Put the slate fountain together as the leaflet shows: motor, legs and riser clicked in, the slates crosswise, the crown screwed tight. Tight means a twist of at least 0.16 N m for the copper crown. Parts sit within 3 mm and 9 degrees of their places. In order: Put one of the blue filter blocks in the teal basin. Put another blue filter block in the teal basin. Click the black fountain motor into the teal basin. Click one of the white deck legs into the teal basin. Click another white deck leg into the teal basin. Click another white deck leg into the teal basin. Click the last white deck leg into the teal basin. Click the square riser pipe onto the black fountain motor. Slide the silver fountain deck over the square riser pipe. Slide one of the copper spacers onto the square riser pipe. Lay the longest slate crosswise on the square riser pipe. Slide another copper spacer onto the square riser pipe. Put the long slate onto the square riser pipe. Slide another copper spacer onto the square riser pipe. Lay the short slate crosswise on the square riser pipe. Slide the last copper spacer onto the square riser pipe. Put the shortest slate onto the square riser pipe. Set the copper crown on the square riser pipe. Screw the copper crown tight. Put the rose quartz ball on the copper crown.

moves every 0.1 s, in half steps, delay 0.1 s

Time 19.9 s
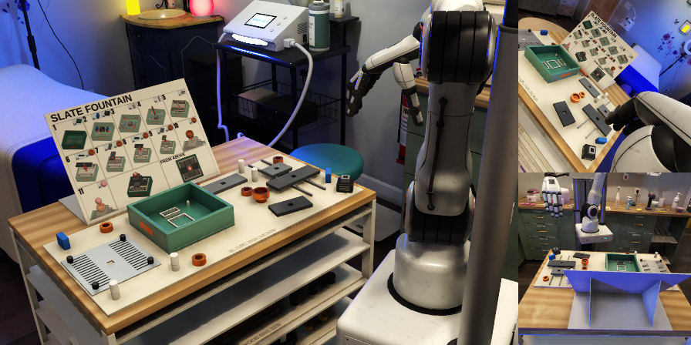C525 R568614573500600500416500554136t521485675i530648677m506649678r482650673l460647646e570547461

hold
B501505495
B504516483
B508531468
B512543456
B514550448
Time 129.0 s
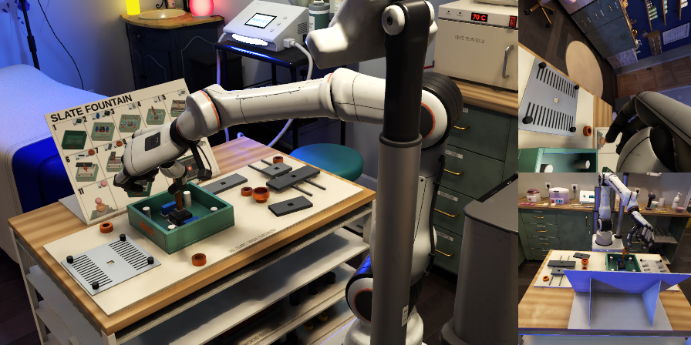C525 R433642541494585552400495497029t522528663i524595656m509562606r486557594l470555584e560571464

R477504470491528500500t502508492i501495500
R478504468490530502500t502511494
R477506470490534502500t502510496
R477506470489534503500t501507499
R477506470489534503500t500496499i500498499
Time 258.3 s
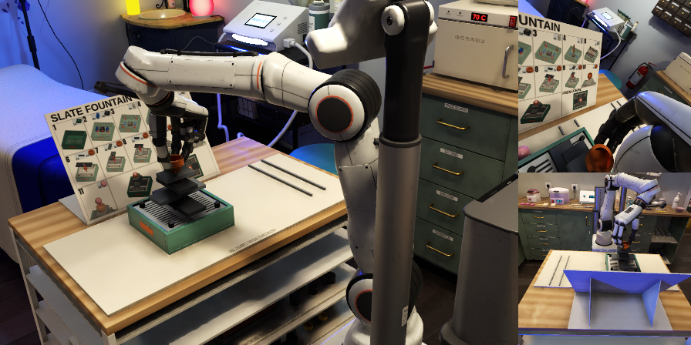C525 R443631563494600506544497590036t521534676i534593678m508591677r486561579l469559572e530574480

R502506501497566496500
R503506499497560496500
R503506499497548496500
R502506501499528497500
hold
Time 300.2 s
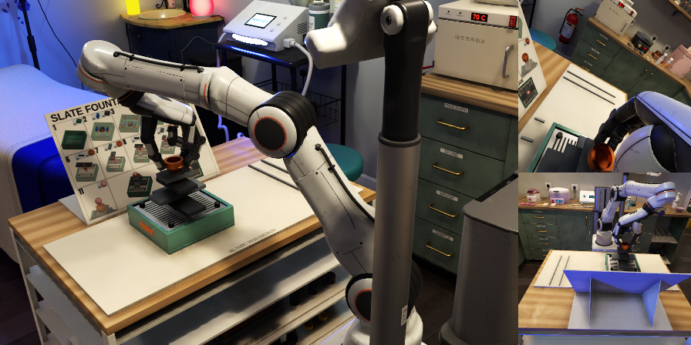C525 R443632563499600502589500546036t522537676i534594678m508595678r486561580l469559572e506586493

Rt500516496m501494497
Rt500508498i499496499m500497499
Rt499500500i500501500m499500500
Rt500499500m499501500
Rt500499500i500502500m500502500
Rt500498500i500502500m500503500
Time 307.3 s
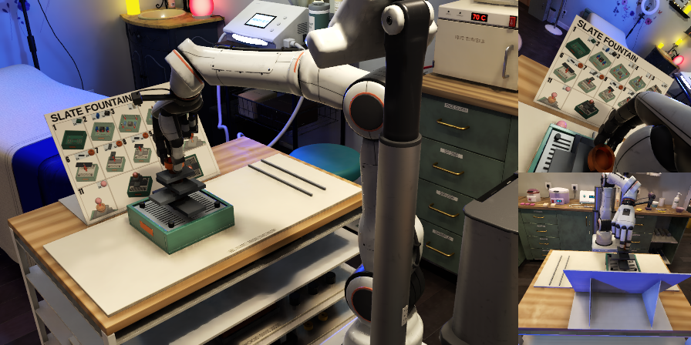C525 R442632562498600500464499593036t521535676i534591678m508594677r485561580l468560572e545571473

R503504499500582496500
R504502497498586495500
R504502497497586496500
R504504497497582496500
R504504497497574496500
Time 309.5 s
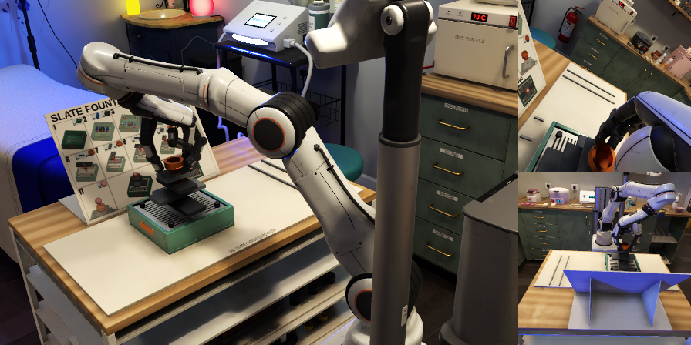C525 R443633562500600501588499547047t521530676i534597678m508599677r485561580l468560572e506586493

Ri500504500m500502500r500500504l500500504
R503496499500488500500r500499506l501497507
R502492501500474500500r500498506l502496508
R504492500499456502500r500499504
R503496499499442502500r501497506l501500502
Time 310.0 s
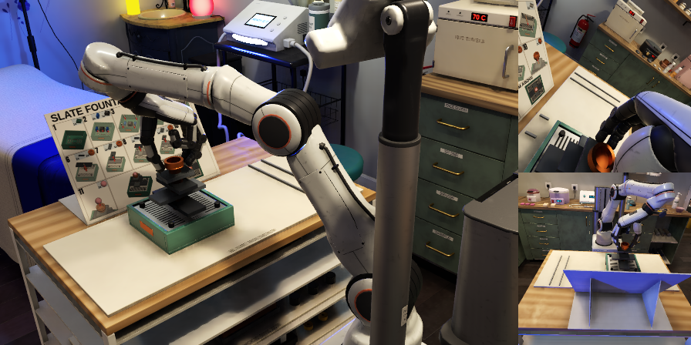C525 R443632563501600500581499559048t521531676i534601678m508601677r485559587l469556580e509584491

R501496498501434503500l501500503
R501496498501428503500r500499504
R502494496503422504500r500500502
R504494497503416504500l500500501
R504496497501408503500r500500501
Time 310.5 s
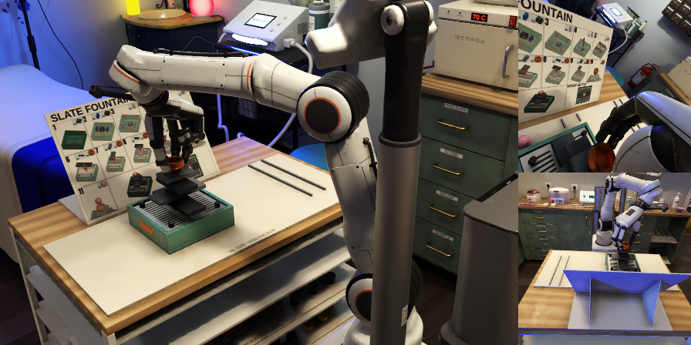C525 R443633562501600499525500597048t521532676i534601678m508601677r486557593l470556584e528574481

R503496499500412504500
R504494500502420505500
R505496498502430505500
R505496498502434505500
R504496500500440504500
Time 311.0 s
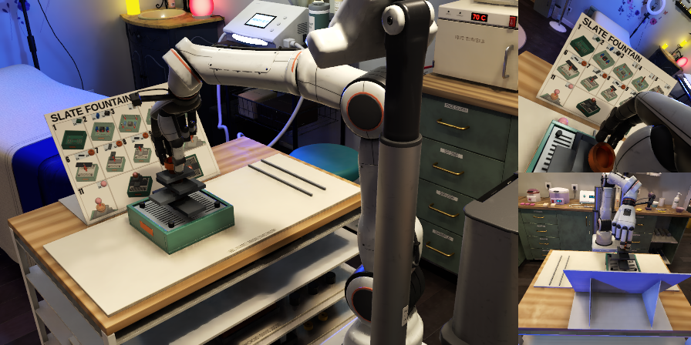C525 R443633561502600499450502587048t521532676i534601678m508601677r486557594l470556584e545571474

R504496502500444504500
R503498504500446504500
R504496502500444504500
R502496501498442504500
R502498501499444502500
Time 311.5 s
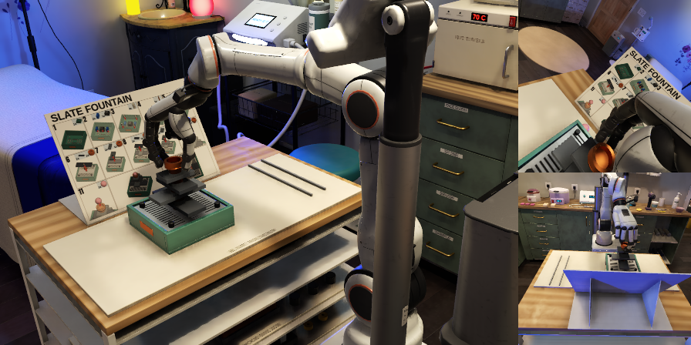C525 R443632561500600500412500547048t521532676i534601678m508601677r486557594l470556584e546571474

R502500501499442502500
R504500500497436501500
R504500502497432501500
R502498501497428501500
R502498501498422499500
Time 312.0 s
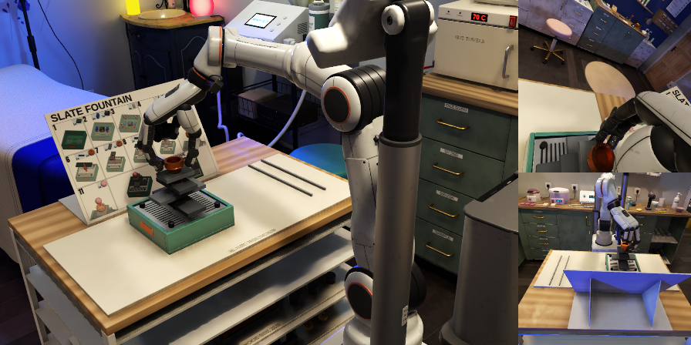C525 R443632561500600501401500488048t521532676i534601678m508601677r486557594l470556584e538573486

R502500501496420498500
R502500501496424498500
R502500501496428498500
R501498498496442498500
R501500498495472497500
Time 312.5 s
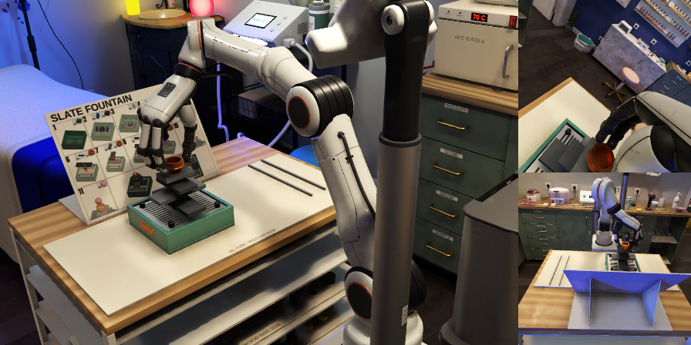C525 R444632562499600501433500426048t521532676i534601678m508601677r486557594l470556584e524582506

hold
hold
hold
Rt500504501i499494500m501496501
hold
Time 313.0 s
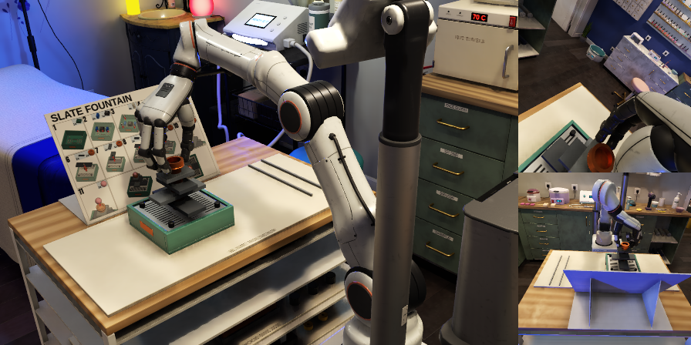C525 R444632561500600499438499421048t521532676i534601678m508601677r486557594l470556584e521586510

Rt500504500i500494500m500495500
Rt500500499i500494500m500494500
Ri500494500m500498500
Rt500508499i500498499m500498499r500500499
Rt501516497i499496498m500496497r500500496l501500497
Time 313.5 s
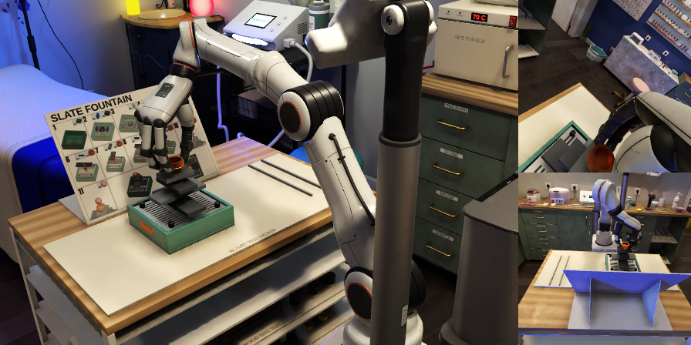C525 R444632561500600499438499422040t521533676i534593679m509595679r486557594l470556584e520586510

Rt501516497m500495498l501501496
R501498498502506501500t501513497i499494498r500500496
R501500498503518499500t501512498m499494498r500500496l501501496
R501500498501522498500r500500496
R503500499500514500500t502514498i499494499m500493498r500501496l500501497
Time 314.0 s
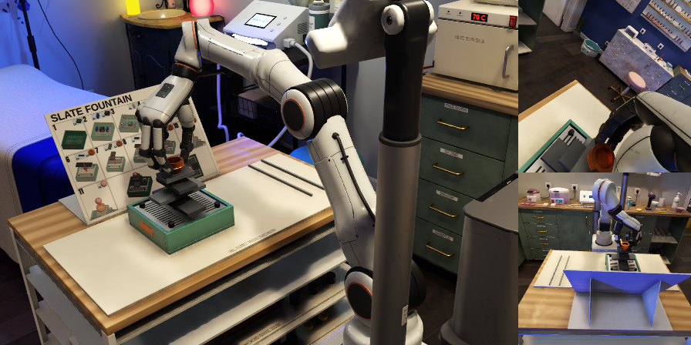C525 R444632561501600500432501427037t521536676i534593678m509596678r486557588l470557579e522585508

R503500499t503514497r500501496l500501497
Rt503516496i499493498r499501496l500501497
Rt503517496i498491498m499492497r499501496l500501497
R501500498500514500500l500501497
R501500498500546500500r500502498
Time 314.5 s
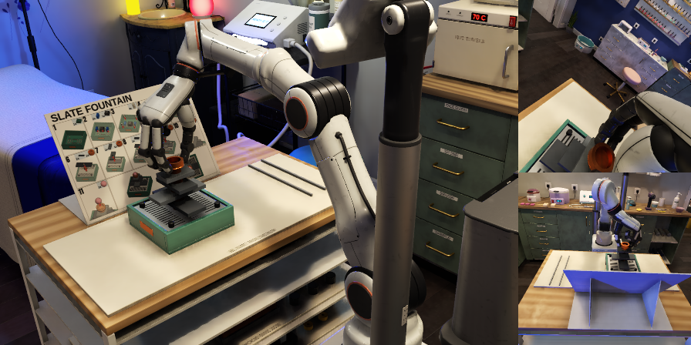C525 R444632561502600500426501433036t520537676i534593678m508595677r486558581l469559573e524583506

R503500499501564503500
R503500499503544504500
Rt506517496r499502499
hold
hold
